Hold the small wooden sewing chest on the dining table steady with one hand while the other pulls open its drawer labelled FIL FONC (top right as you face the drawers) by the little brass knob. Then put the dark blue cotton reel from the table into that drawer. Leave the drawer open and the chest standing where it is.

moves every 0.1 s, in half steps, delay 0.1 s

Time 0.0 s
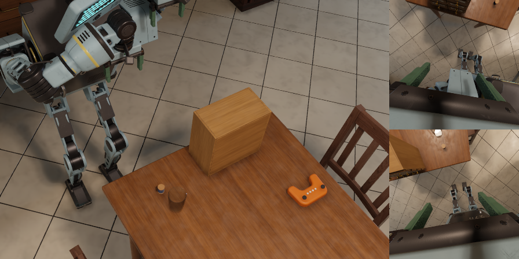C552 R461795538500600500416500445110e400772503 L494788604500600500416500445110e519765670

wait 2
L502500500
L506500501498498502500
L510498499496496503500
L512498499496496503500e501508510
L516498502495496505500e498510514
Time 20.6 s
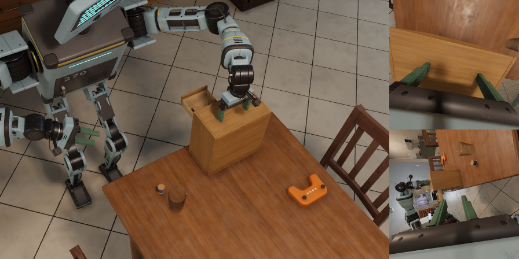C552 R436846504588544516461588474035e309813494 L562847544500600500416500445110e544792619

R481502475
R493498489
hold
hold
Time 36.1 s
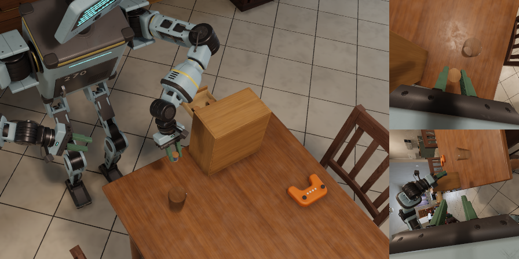C552 R432847499588544517461588474035e307814496 L509866506526592471420504441027e530788586

L495444526
L499440528500502502500
L500442530
L504448535
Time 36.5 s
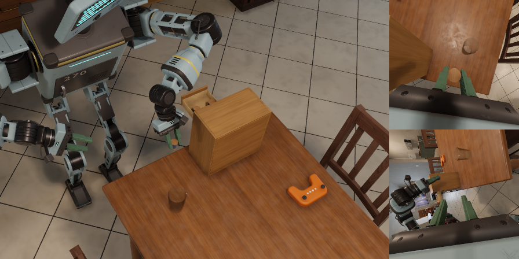C552 R432847499588544517461588474035e307814496 L508855511525592471419504441027e531783592

L504456537500502500500
L506464537
L506468537500502502500
L507474539
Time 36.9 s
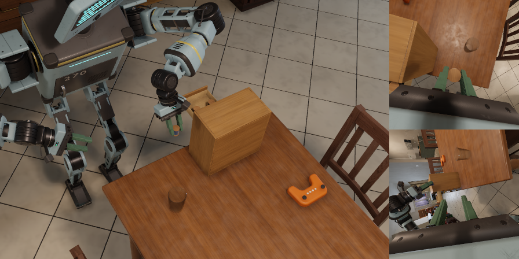C552 R432847499588544517461588474035e307814496 L509844520524592470418503442027e534779603

L509478543
L514482546500502502500e514494552
L518486551e521510557
L523486555e527526562
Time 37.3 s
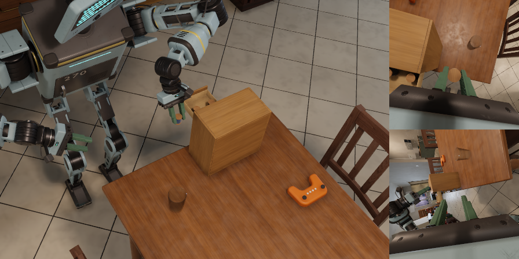C552 R432847499588544517461588474035e307813496 L512839529523592469417501444027e538779615

L525488558500502502500
L525488556
L526488554500502500500e519536561
L528492554
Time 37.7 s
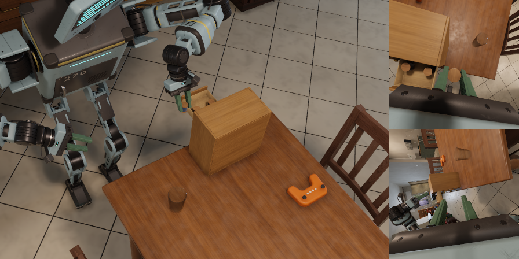C552 R432847499588544517461588474035e307814496 L516837540522592468417500444027e541783626

L528498554
L525500556
L525506558e507544561
L531510556
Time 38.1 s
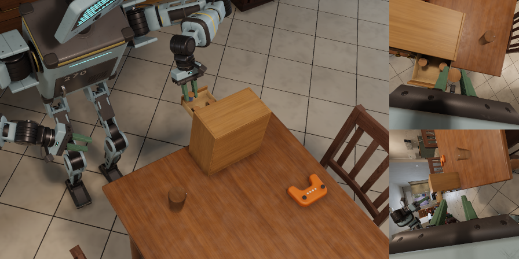C552 R432847499588544517461588474035e307814496 L522836553521592468416500445027e544791639

L534514549
L529518540
L522522531
L516526520
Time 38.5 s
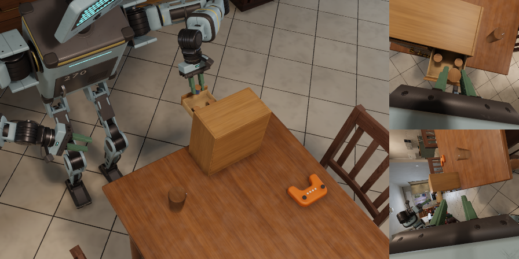C552 R432847499588544517461588474035e307814496 L529839564521592468417500445027e543802654

L511526509
L504516502
L500504500
hold
